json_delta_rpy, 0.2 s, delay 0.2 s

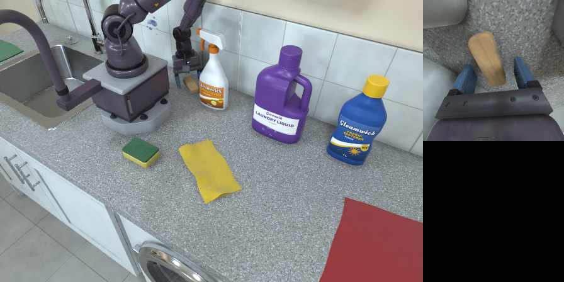R 69 216 29, 14 -5 -99, -66 -75 -5, 73. Camera 669 -555 671, -39 60 -70, 84 54 -1

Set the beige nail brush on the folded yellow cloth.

{"arm": {"position": {"x": 0.2, "y": 0.1, "z": -0.4}}}
